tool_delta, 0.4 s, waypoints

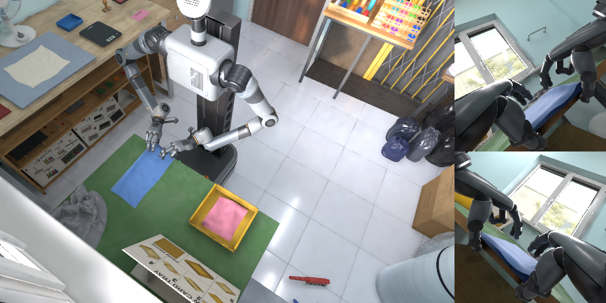R -290 1264 805, -15 67 -72, -12 -74 -66, 71, tips 17 2 124, 28 90 125, 6 89 125, -13 40 67. L -209 1261 752, -61 67 -44, 55 75 38, 75, tips 17 2 123, 28 -91 125, 6 -90 125, -13 -40 67. Base. Camera 1274, 7 84 53, 100 -8 0

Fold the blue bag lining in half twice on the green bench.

R498492488500500500484t500499500i498482500m500480500r500500500 L499509489500500500482t500499500i498518500m500520500r500500499 B500500500
